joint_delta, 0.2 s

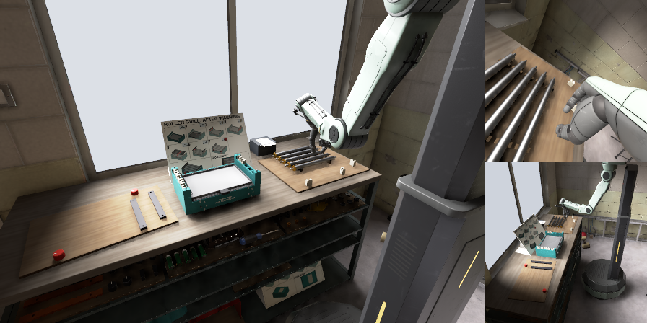R joints 12 18 81 -32 -97 79, 570 -205 123, -4 10 -99, -11 -99 -9, 16, tips 19 31 149, 20 81 150, 8 52 90, -13 48 80. Torso joints 767. Base. Camera -350 574 633, 83 -34 -44, -38 -92 -1

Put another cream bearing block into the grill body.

R554506480501543464501t500500500i500500500m500500500r500500500 B500500500
